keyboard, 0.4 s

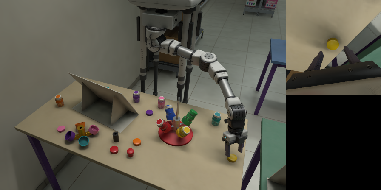R 443 870 692, 10 97 -24, 93 -1 36, 67. Base. Camera 926, -1 59 81, 100 2 0

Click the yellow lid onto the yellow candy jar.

> d1 f34
